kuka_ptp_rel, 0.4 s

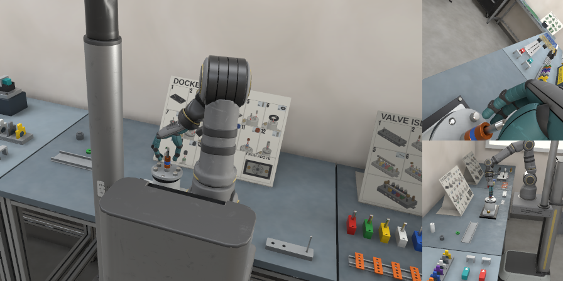R joints -2 4 16 121 42 59 -105, 336 198 1005, -2 -2 -100, -18 98 -2, 28, tips 12 19 105, 20 59 106, 5 60 105. Torso joints 562. Base. Camera -558 -126 1592, 85 19 -48, 27 -96 9

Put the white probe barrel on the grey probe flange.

PTP_REL {A1 0.19, A2 -4.44, A3 -0.28, A4 -4.88, A5 -1.84, A6 7.59, A7 5.86}
GRIP(28.0)
